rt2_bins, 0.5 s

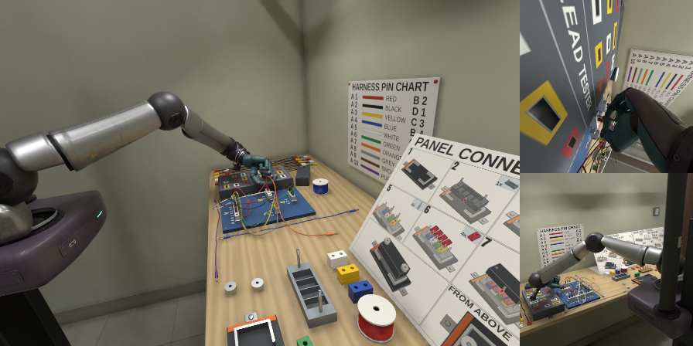R 608 292 55, 0 -82 -57, 100 0 1, 0, tips 16 41 105, 18 57 109, 6 45 63, -10 43 56, -22 42 51. Base. Camera 482 -495 405, 13 93 -35, 98 -18 -12

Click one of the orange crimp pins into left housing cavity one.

0 128 126 126 128 128 128 254 128 128 128 128 128 128 128 128 128 128 128 128 128 128 128 128 128 128
